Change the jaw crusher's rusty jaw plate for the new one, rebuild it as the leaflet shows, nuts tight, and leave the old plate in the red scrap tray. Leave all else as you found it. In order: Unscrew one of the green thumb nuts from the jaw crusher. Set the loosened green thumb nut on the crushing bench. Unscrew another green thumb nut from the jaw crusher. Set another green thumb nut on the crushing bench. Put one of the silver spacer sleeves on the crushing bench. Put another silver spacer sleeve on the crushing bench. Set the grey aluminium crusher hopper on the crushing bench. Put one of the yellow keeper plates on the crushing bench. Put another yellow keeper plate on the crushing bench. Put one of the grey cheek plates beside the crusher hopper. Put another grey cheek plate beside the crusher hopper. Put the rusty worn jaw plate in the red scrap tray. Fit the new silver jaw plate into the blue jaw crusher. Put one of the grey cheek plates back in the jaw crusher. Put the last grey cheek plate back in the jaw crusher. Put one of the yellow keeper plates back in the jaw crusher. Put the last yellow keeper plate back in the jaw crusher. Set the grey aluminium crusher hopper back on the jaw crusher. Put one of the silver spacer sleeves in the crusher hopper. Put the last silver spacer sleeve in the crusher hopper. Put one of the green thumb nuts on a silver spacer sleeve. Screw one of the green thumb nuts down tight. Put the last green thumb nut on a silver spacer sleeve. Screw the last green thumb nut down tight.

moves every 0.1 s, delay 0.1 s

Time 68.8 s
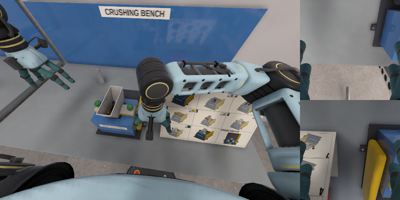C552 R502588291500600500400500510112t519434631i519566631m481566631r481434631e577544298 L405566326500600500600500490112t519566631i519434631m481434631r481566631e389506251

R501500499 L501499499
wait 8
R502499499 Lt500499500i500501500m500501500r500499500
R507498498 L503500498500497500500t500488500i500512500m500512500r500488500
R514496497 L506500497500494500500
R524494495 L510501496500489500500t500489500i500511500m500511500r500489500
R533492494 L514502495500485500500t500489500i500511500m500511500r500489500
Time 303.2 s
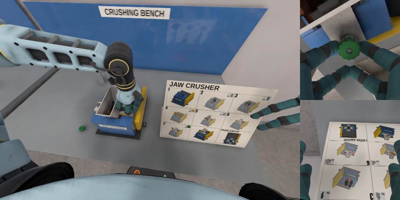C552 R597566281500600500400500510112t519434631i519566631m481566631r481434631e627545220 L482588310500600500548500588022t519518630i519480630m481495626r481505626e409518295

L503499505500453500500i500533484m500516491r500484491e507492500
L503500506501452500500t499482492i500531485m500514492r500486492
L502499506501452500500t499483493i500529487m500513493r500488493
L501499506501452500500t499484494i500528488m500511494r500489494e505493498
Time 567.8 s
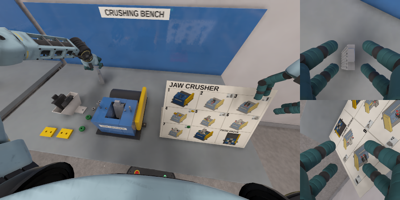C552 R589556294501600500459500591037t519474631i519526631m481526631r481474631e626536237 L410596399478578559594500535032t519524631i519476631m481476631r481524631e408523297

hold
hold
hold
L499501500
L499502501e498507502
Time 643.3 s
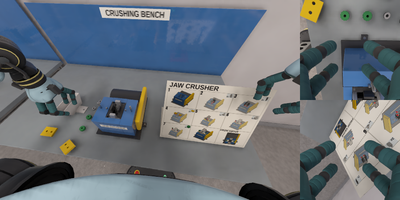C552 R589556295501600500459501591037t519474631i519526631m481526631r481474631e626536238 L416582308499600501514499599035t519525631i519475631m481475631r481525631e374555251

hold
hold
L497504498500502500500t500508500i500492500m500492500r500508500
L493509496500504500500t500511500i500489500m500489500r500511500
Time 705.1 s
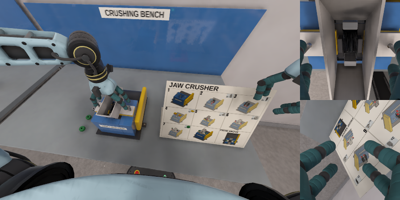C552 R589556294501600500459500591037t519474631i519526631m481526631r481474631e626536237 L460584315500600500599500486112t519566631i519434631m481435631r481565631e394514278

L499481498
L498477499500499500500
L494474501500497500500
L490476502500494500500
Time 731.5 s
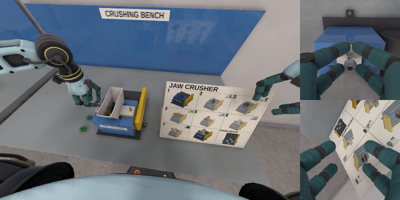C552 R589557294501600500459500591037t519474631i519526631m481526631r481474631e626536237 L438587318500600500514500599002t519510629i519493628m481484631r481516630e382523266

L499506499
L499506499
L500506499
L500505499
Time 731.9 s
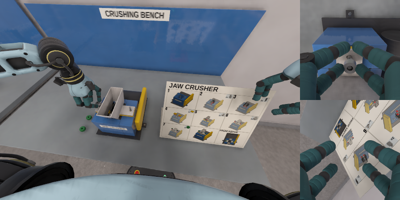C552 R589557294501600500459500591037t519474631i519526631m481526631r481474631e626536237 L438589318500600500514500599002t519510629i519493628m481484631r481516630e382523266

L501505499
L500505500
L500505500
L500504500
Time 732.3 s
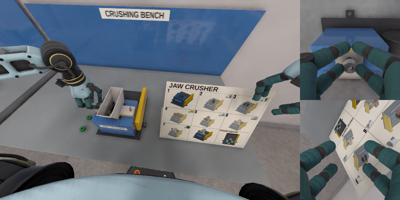C552 R589557294501600500459500591037t519474631i519526631m481526631r481474631e626536237 L438591318500600500514500599002t519510629i519493628m481484631r481515630e382523267

L500504500
L499504500
L499504500
L500500499
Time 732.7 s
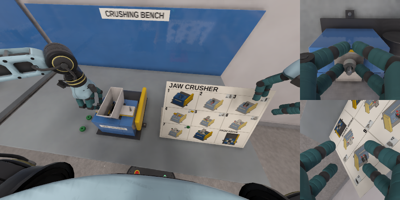C552 R589557295501600500459500591037t519474631i519526631m481526631r481474631e626536238 L438592318500600500514500599002t519510629i519493628m481484631r481515630e382524267

L500499499
hold
hold
hold
hold
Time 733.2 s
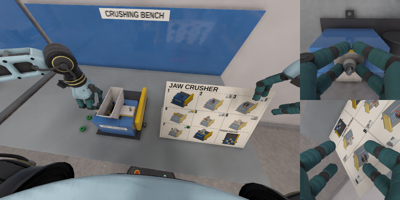C552 R589557294501600500459500591037t519474631i519526631m481526631r481474631e626536237 L438592318500600500514500599002t519510629i519493628m481484631r481515630e382523267

hold
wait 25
L499500499
hold
L499500498
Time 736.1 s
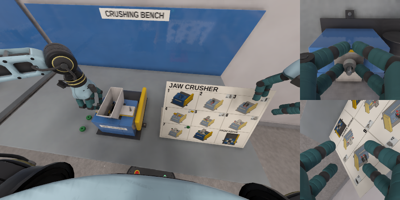C552 R589557294501600500459500591037t519474631i519526631m481526631r481474631e626536237 L438592318500600500514500599002t519510629i519493628m481484631r481515630e382524267

hold
L499500498
L499501498
L499502499
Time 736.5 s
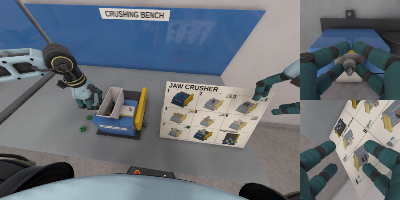C552 R589557294501600500459500591037t519474631i519526631m481526631r481474631e626536237 L438592318500600500514500599002t519510629i519493628m481484631r481515630e382524267

L499503499
L499503499
L499503499
hold
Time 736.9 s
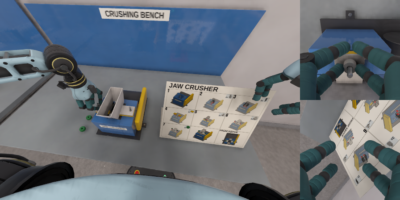C552 R589557294501600500459500591037t519474631i519526631m481526631r481474631e626536237 L437593318500600500514500599002t519510629i519493628m481484631r481515630e382524267

L499502499
L499500499
hold
hold
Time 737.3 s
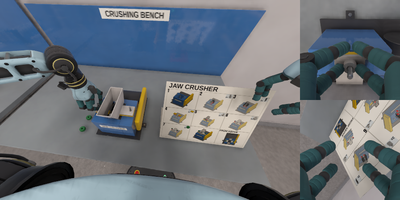C552 R589557294501600500459500591037t519474631i519526631m481526631r481474631e626536237 L437593318500600500514500599002t519510629i519493628m481484631r481515630e382524267

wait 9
Lt500501500i500498501m500507497r500493498
L500499499t500505501i500494502m500502499r500498499
Lt500509502i500488503m500497500r500504501
Lt500509502i500488503m500495501r500505501
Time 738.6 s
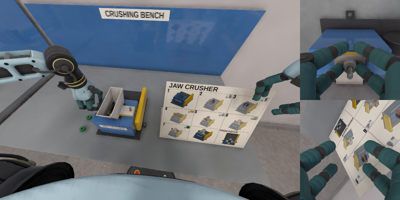C552 R589557294501600500459500591037t519474631i519526631m481526631r481474631e626536237 L437593318500600500514500599011t519515630i519488629m481483631r481517630e382524267

Lm500495501r500505501
Lt500503500m500496500
Li500498500m500498500
hold
hold
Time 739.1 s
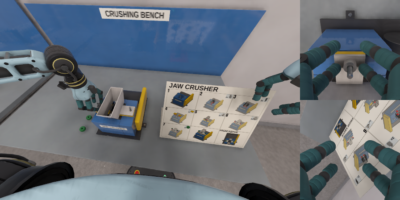C552 R589557294501600500459500591037t519474631i519526631m481526631r481474631e626536237 L438593318500600500514500599026t519521631i519479631m481479631r481521631e382524267

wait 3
L499493499
L498486500
L495477502
L491473506
L481478515
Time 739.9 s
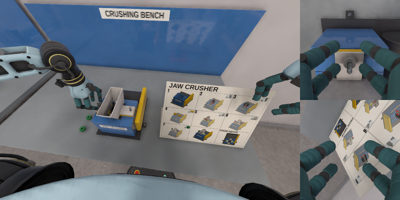C552 R589557294501600500459500591037t519474631i519526631m481526631r481474631e626536237 L437588318500600501514499599026t519521631i519479631m481479631r481521631e382523265

L472487524
L468498531
L470506535
L475516537
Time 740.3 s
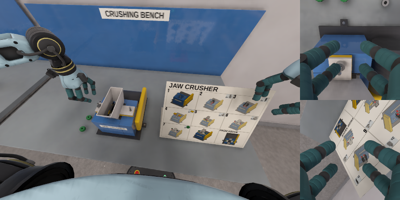C552 R589557294501600500459500591037t519474631i519526631m481526631r481474631e626536237 L428584327501600500514500599026t519521631i519479631m481479631r481521631e382523267

L480524538
L483529537
L486531535
L489535531
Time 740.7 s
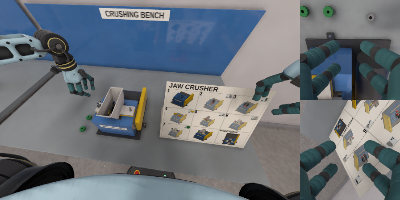C552 R589557294501600500459500591037t519474631i519526631m481526631r481474631e626536237 L422592339500600499514501599026t519521631i519479631m481479631r481521631e387522275

L491539526
L495544520
L498547515e510516523
L503549511
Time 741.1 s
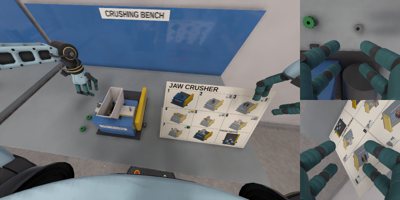C552 R589557294501600500459500591037t519474631i519526631m481526631r481474631e626536237 L419605348500600499514501599026t519521631i519479631m481479631r481521631e391525283

L506549507
L507545504
L505540502
L504532500
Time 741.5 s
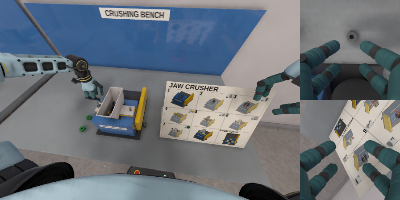C552 R589557294501600500459500591037t519474631i519526631m481526631r481474631e626536237 L421620351500600499514501599026t519521631i519479631m481479631r481521631e395529289

L502523499
L501513499
hold
hold
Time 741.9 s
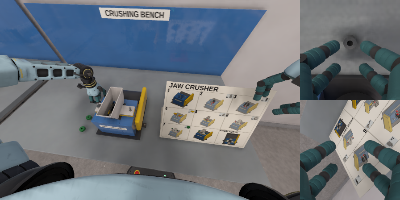C552 R589557294501600500459500591037t519474631i519526631m481526631r481474631e626536237 L421628351500600500514500599026t519521631i519479631m481479631r481521631e396532292

hold
hold
L501501498
L501502498
L501503498
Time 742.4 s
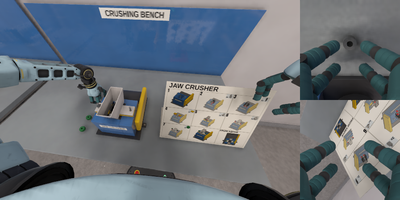C552 R589557294501600500459500591037t519474631i519526631m481526631r481474631e626536237 L421629351500600500514500599026t519521631i519479631m481479631r481521631e396532292

L501504498
L501505498
L501505498
hold
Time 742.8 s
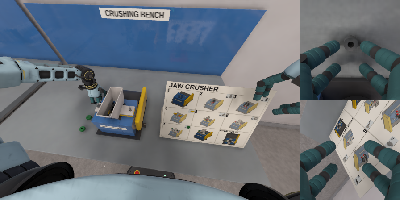C552 R589557294501600500459500591037t519474631i519526631m481526631r481474631e626536237 L422630351500600500514500599026t519521631i519479631m481479631r481521631e396532292

L500502499
hold
hold
hold
hold
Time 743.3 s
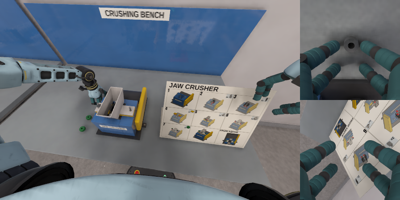C552 R589557294501600500459500591037t519474631i519526631m481526631r481474631e626536237 L422631351500600500514500599026t519521631i519479631m481479631r481521631e396533292

L499500499
L499501499
L500502499
L500502499
L500502499
L500502499
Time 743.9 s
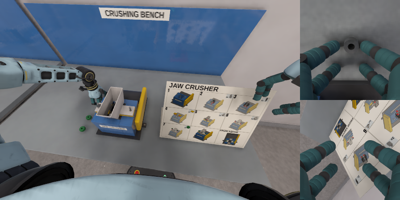C552 R589557294501600500459500591037t519474631i519526631m481526631r481474631e626536237 L422632351500600501514499599026t519521631i519479631m481479631r481521631e397533293

L500502499
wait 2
Lt500490500i500510500m500510500r500495500
hold
Lt500495500i500505500m500505500r500495500
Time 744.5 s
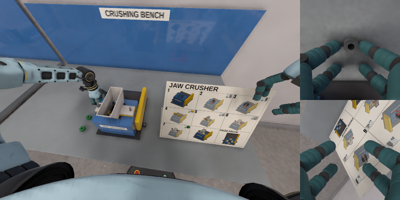C552 R589557294501600500459500591037t519474631i519526631m481526631r481474631e626536237 L422632351500600500514500599017t519516631i519483631m481484631r481519631e397533293

L499501500t500501500i500499500m500505500r500494500
Lr500495500
Lt500498499i500503499m500502499r500498499
Lt500494498i500509497m500505497r500496498
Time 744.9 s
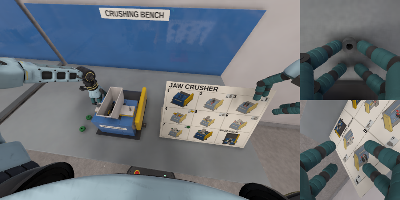C552 R589557294501600500459500591037t519474631i519526631m481526631r481474631e626536237 L422632351500600500514500599018t519516631i519482631m481488631r481513631e397533293

Lt500491497i500513496m500509496r500492496
hold
Lt500493498m500505498
Lr500498499
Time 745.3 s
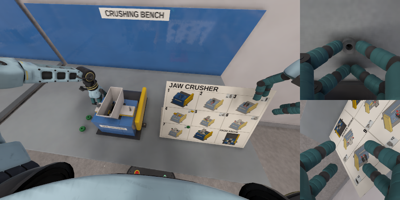C552 R589557294501600500459500591037t519474631i519526631m481526631r481474631e626536237 L422632351500600500514500599016t519514631i519483631m481495628r481508628e397533293

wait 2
L500499500
L500497500
L499494500
L499492499t500495498i500508497m500499500r500501500
L499491498t500497499i500506498m500497501r500503501
L500491498
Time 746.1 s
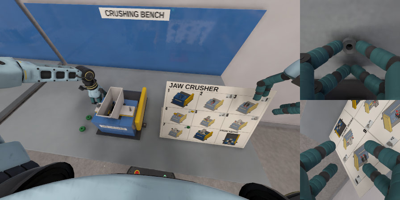C552 R589557294501600500459501591037t519474631i519526631m481526631r481474631e626536237 L422630351500600500514500599016t519515631i519483631m481494628r481509628e396532292

L500493499i500507498
Lt500496499
hold
hold
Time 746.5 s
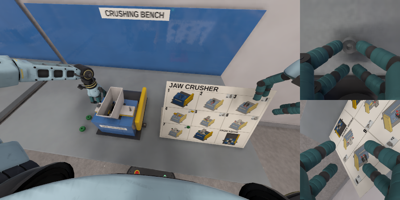C552 R589557294501600500459500591037t519474631i519526631m481526631r481474631e626536237 L422628351500600500514500599016t519515631i519483631m481492629r481511629e396531292

L500494499
L501487498
L502477498
L502470498
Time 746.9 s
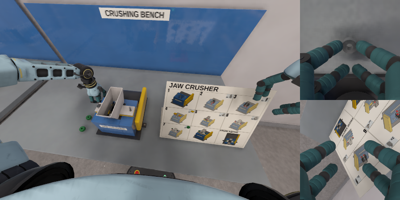C552 R589557294501600500459501591037t519474631i519526631m481526631r481474631e626536237 L422626351500600501514499599016t519515631i519483631m481492629r481511629e395530290

L502463498
L503459499
L505457498t500495498i500508498m500501500r500498500
L507457495t500494498i500509497m500502499r500497499
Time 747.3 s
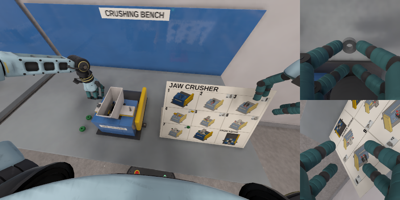C552 R589557294501600500459501591037t519474631i519526631m481526631r481474631e626536237 L423614351500600501514499599016t519515631i519483631m481492629r481511629e394525287

L510457492i500510497m500503499
L512458489t500493498i500511496m500503499r500497499
L515459486i500512496m500503499r500497499e497488488
L518461484
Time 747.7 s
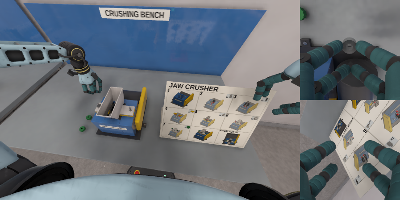C552 R589557294501600500459501591037t519474631i519526631m481526631r481474631e626536237 L426599348500600501514499599016t519515631i519483631m481494628r481508629e393519282

L520463483
L521464482
L522464482
L522465482
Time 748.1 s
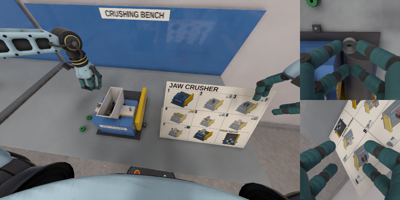C552 R589557294501600500459501591037t519474631i519526631m481526631r481474631e626536237 L433587343500600501514499599015t519515631i519484631m481494628r481508628e393515278

L523467483
L525469483
L528473481
L531477479
